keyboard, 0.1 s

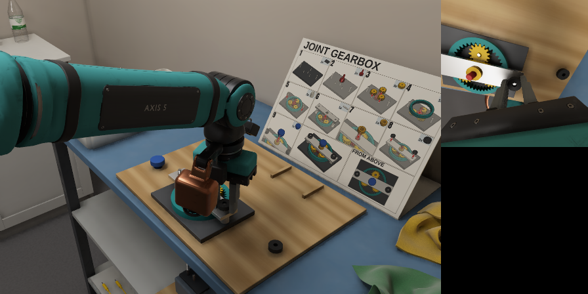R 5 524 659, 0 100 0, 91 0 -42, 26. Camera 591, 0 51 86, 100 1 0

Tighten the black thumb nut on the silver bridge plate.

> x6
